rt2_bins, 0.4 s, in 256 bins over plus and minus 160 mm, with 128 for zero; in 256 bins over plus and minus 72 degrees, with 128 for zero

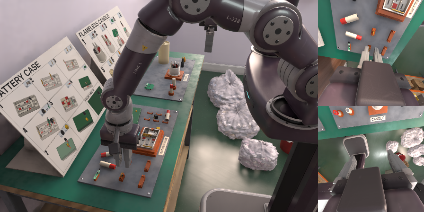R 276 -308 999, 0 0 -100, 0 -100 0, 94. L 483 264 865, 0 0 -100, -100 1 0, 16. Camera 295 755 1418, 14 -80 -58, -98 -18 0

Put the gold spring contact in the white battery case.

0 128 128 128 128 128 128 0 130 133 119 128 128 125 212
